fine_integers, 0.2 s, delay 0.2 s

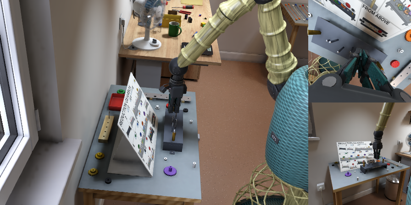R 562 -318 125, 0 0 -100, -6 -100 0, 5. Camera 1021 1069 1123, -21 -81 -55, -98 21 7
56181,-31774,12450,-31365,906,7,472

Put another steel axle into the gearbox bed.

56218,-31893,10787,-31336,1311,58,3
